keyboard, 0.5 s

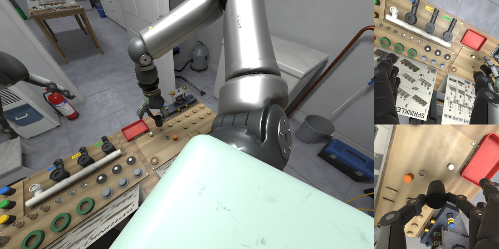R -139 487 423, -1 100 0, -94 -1 34, 30, tips 0 -26 145, 23 78 145, 0 22 146, -23 80 145. L -386 260 251, 0 100 0, 54 0 84, 126, tips 0 76 145, 23 -74 147, 0 -74 147, -23 -74 147. Camera 623, 0 79 62, 100 0 0

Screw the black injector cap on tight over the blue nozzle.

R> d6 r8 w66 x15
